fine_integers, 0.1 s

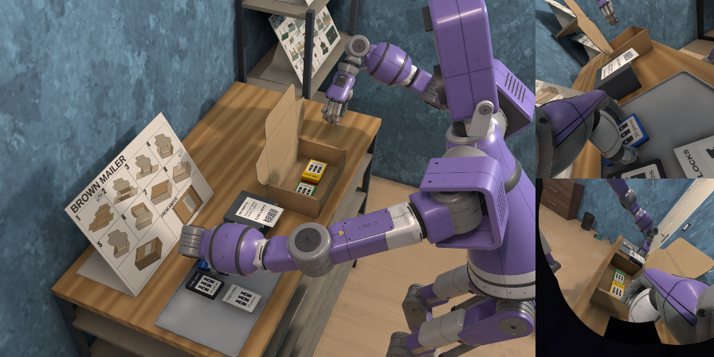R 474 -296 962, 1 6 -100, 14 99 7, 34, tips 15 22 124, 21 71 125, 4 71 125, -13 72 122. L 596 286 839, 0 0 -100, -14 99 0, 50, tips 16 -13 124, 21 -79 125, 4 -79 125, -13 -78 121. Base. Camera 66 1130 2067, 30 -66 -68, -91 -41 0
47422,-29558,96192,2215,31269,1024,3393,1464,2224,12386,2107,7107,12533,398,7126,12549,-1258,7176,12159,59555,28584,83852,-2151,31317,19,5049,1551,-1349,12415,2083,-7910,12527,407,-7885,12500,-1268,-7841,12140,0,0,0

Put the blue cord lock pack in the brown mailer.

47405,-29542,96180,2190,31277,996,3411,1479,2213,12388,2148,7032,12533,401,7097,12504,-1255,7183,12156,59602,28608,84402,-2147,31315,51,3572,1621,-3059,12157,2074,-6798,12377,466,-7339,12399,-1257,-7589,12106,1,-2,0
